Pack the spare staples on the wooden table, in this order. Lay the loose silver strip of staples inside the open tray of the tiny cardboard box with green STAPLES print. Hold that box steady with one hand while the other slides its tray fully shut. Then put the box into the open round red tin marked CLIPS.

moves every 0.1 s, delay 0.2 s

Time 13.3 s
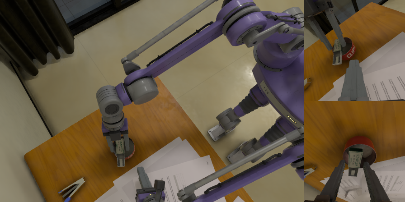C570 R472736292504592460599500510042e556637355 L490731275473565571595528511000e596660275

hold
R500500500500500500484
hold
hold
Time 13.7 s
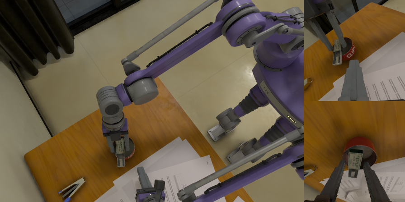C570 R472736292504591460599500510042e556637355 L490731275473565571595528511000e596660275

hold
R500500500500500500496
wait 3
R500497500
R501493500500499500500
R506487501500495500500
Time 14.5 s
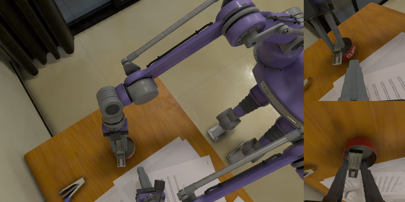C570 R472736292504591460599500510028e556637355 L490731275473565571595528511000e596660275

R511483502500491500500
R516485503500486500500
R519491503500484499500
R516496502500487499500
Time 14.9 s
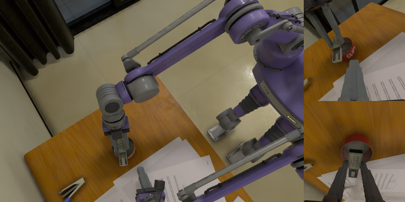C570 R475731293507592460598500518028e558635356 L490731275473565571595528511000e596660275

R510499501500491500500
R505500501
R501500500500499500500
R500500500
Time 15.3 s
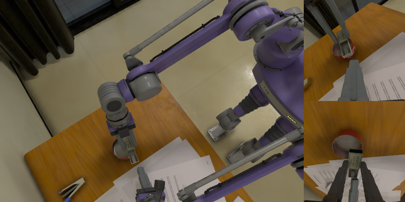C570 R481729294515591462593500537028e560633356 L490731275473565571595528511000e596660275

hold
L500500501
L498500504
L496501508
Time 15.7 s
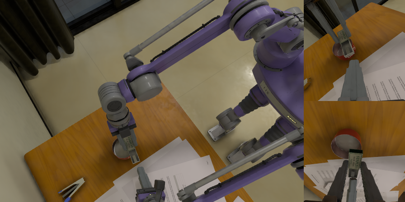C570 R482729294515591463593500538028e560632356 L490731275473565571595528511000e596660275

L494501513
L493500517
L493499518
L493500516
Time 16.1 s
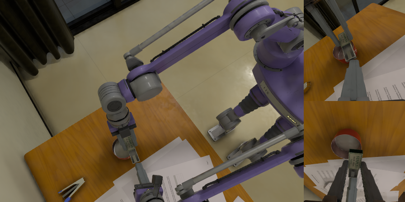C570 R482729294515592463593500538028e560632356 L488731280473565571595528511000e595660276

L494500513
L496500510
L498500507
L498500505
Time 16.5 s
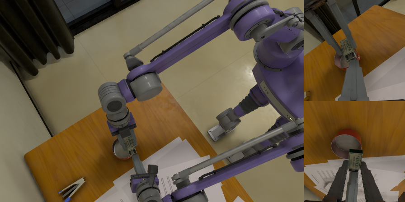C570 R482729294515591463593500538028e560632356 L485731286473565571595528511000e594660279

L498500503
L499500503
hold
L499500502
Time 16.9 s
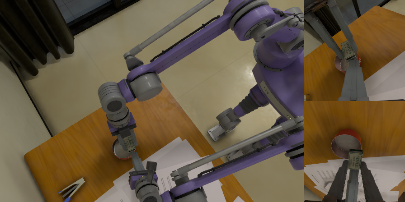C570 R482729294515591463593500537028e560632356 L485731288473565571595528511000e594660280

hold
hold
hold
R499500500 L502499495
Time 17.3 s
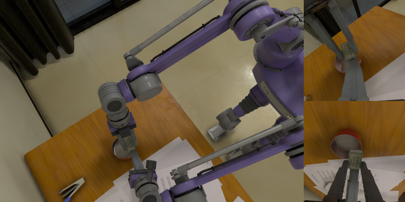C570 R482729294515591463593500537028e560632356 L484731289473565571595528511000e594660280

R497502499 L505496487
R492506498 L511488474
R487509497 L515482465
R487508498 L512483469
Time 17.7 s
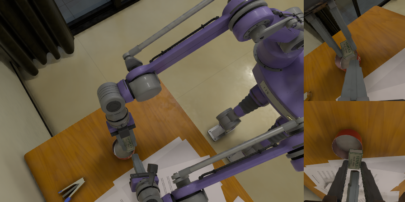C570 R481729294515591463593500538028e559633356 L486730285473565571595528511000e594659279

R490506498 L508487480
R495503499499500500500 L504492491
R499501500 L501497497
hold
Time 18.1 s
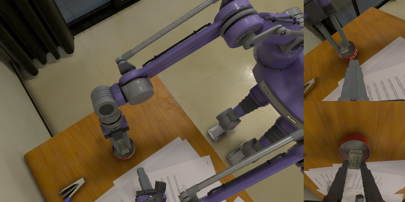C570 R476733293515591462593500538028e555639355 L491723273473565571595528511000e597657275

hold
R500503500499500499500
R500508500498500499500
R500515500498500499500
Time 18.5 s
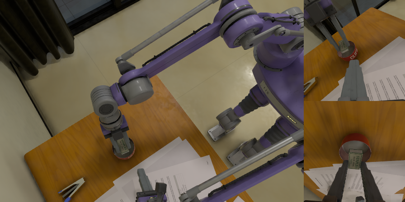C570 R476733293515591462593500538028e555639355 L491723273473565571595528511000e598657274

R500519500
R500520500
R500519500
R500514500
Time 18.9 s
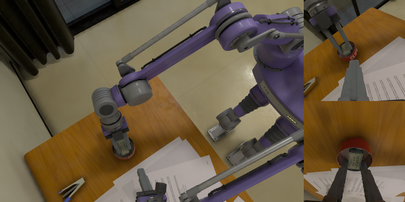C570 R476740293517590460593500538028e553642355 L491723273473565571595528511000e598657274

R500508500
hold
hold
R500500500
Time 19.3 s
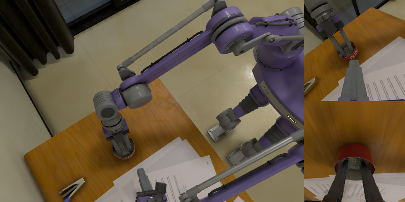C570 R476745293517590460593500538028e551645354 L491723273473565571595528511000e598657274

hold
R500500500500499500515
R500500500500499500506
R500500500500500500500
hold
R500499500
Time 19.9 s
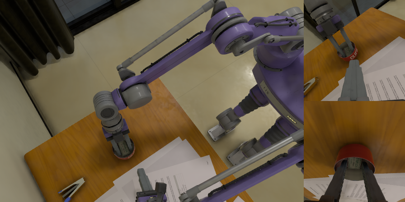C570 R476745293517590460592500538034e551645354 L491723273473565571595528511000e598657274

R499494502
R498488505
R496477511
R494467515
R493463517
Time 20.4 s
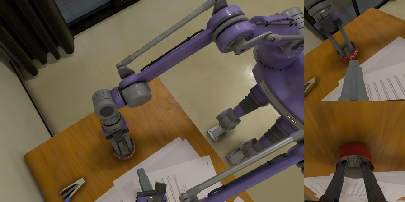C570 R475742294517590460592500538034e552644354 L491723273473565571595528511000e598657274

R493464516
R495473512
R497484508
R499493503
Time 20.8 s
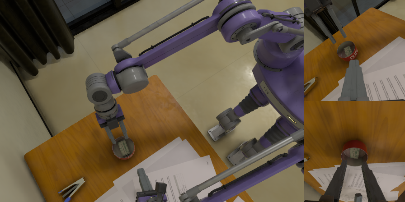C570 R472727301517590460592500538034e554637359 L491723273473565571595528511000e598657274

hold
hold
hold
hold
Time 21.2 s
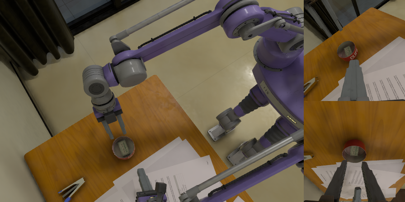C570 R472723303517590460592500538034e555636360 L491723273473565571595528511000e598657274

hold
hold
hold
hold
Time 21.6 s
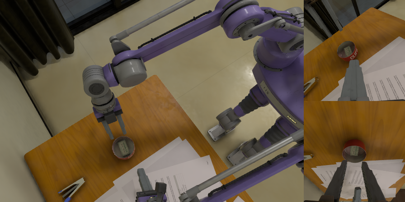C570 R472723303517590460592500538034e555636360 L491723273473565571595528511000e598657274

hold
hold
hold
hold
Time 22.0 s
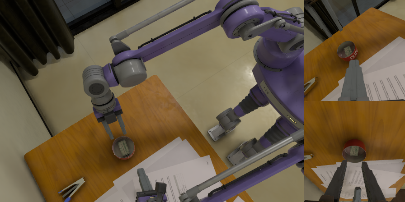C570 R472723303517590460592500538034e555636360 L491723273473565571595528511000e598657274

done
